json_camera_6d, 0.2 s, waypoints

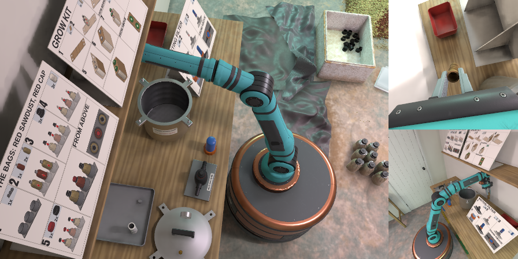R -263 -314 1630, 9 1 100, 97 21 -9, 25. Base. Camera 1546, 2 -45 -89
{"arm": {"position": [-0.263, -0.314, 1.630], "rotation": [0.214, -0.977, -0.013, 0.973, 0.215, -0.085], "gripper": 0.025}, "base": [0.000, 0.000, 0.000]}

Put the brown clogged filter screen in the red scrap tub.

{"arm": {"position": [-0.260, -0.322, 1.634], "rotation": [0.219, -0.976, -0.020, 0.971, 0.220, -0.092], "gripper": 0.017}, "base": [0.000, 0.000, 0.000]}
